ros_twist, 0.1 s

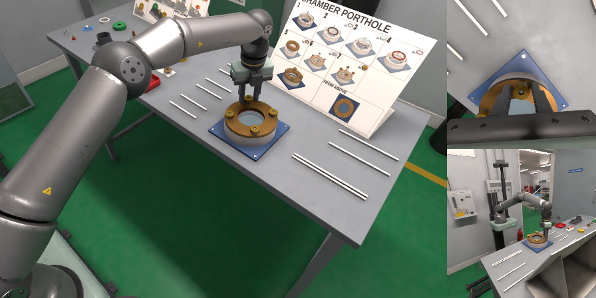R 740 46 71, 0 0 -100, 83 -56 0, 34. Base. Camera 174 -328 621, 50 41 -76, 66 -75 2

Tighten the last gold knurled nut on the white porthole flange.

twist: {linear: {x: -0.001, y: 0.002, z: 0.003}, angular: {x: -0.01, y: 0.00, z: 1.97}}
gripper: {position: 0.034}
cmd_vel: {linear: {x: 0.000, y: 0.000}, angular: {z: 0.00}}
